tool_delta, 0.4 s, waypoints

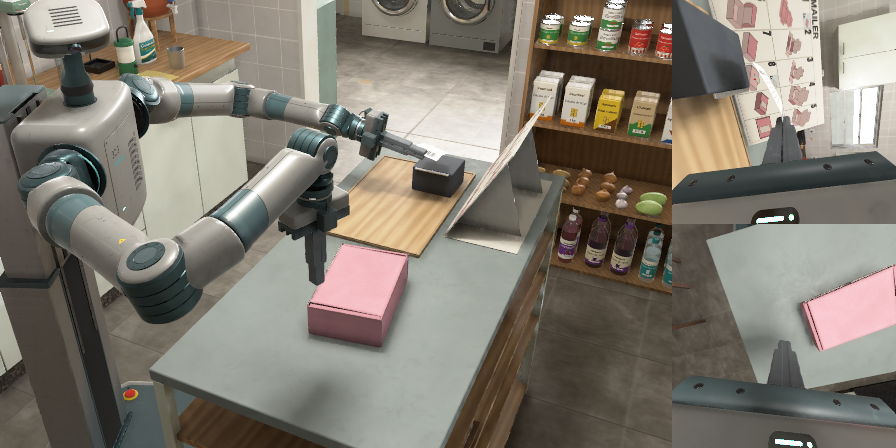R -48 775 1071, 0 100 0, 75 0 66, 0. L 214 826 1694, 88 19 -44, 17 -98 -9, 0. Base. Camera 992, -1 52 85, 100 1 0

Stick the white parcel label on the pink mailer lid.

R500500500 L467504501506490504499 B500500500
